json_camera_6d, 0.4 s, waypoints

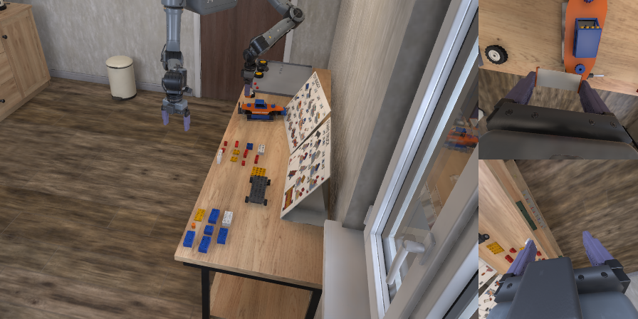R -274 -153 1639, -5 79 61, -92 -28 28, 94. L 51 -390 2101, -5 78 62, -18 60 -78, 85. Base. Camera 1885, 5 -79 -61
{"right": {"position": [-0.274, -0.153, 1.639], "rotation": [-0.397, 0.549, -0.735, -0.916, -0.281, 0.285], "gripper": 0.094}, "left": {"position": [0.051, -0.390, 2.101], "rotation": [0.982, 0.152, -0.111, -0.181, 0.603, -0.777], "gripper": 0.085}, "base": [0.000, 0.000, 0.000]}

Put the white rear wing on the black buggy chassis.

{"right": {"position": [-0.275, -0.154, 1.640], "rotation": [-0.397, 0.550, -0.735, -0.916, -0.281, 0.285], "gripper": 0.094}, "left": {"position": [0.000, -0.346, 2.074], "rotation": [0.999, 0.048, 0.020, -0.014, 0.617, -0.787], "gripper": 0.074}, "base": [0.000, 0.000, 0.000]}
